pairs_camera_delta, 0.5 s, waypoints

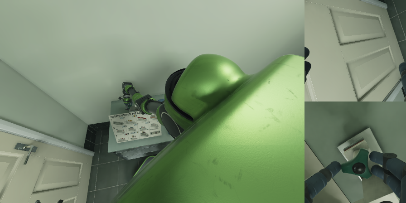R -233 52 1031, 0 57 82, 20 -80 56, 43, tips 0 -30 146, 12 29 147, -12 31 147. L -571 597 568, -65 18 74, 65 63 42, 126, tips 0 75 145, 12 -74 147, -12 -74 147. Base. Head -52 55. Camera 992, 0 -57 -82

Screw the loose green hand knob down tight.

R: position x=-1 y=-1 z=-1 rotation rx=+0.0 ry=+0.5 rz=+0.6 grip=-21 thumb thumb_x=+0 thumb_y=+19 thumb_z=-5 index index_x=+0 index_y=-15 index_z=-3 middle middle_x=+0 middle_y=-15 middle_z=-3 | L: position x=+0 y=+0 z=+0 | base forward=+0 left=+0 turn_left=+0.0 | head pan=+0.1 tilt=+0.0
